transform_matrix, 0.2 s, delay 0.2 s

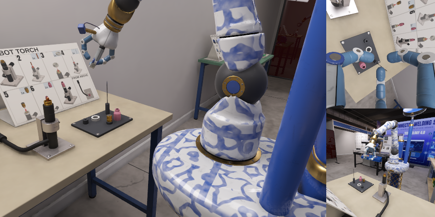R 576 -82 261, 53 7 -84, 56 -78 29, 27, tips 0 -22 133, 18 11 133, -19 11 133. Camera -16 543 450, 40 -83 -38, -88 -46 7
matrix: 0.634 0.560 0.533 0.576 0.624 -0.778 0.074 -0.082 0.457 0.286 -0.843 0.261; gripper: 0.027; thumb: 0.000 -0.022 0.133; index: 0.018 0.011 0.133; middle: -0.019 0.011 0.133

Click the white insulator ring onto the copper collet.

matrix: 0.730 0.379 0.570 0.577 0.525 -0.844 -0.112 -0.118 0.438 0.380 -0.814 0.257
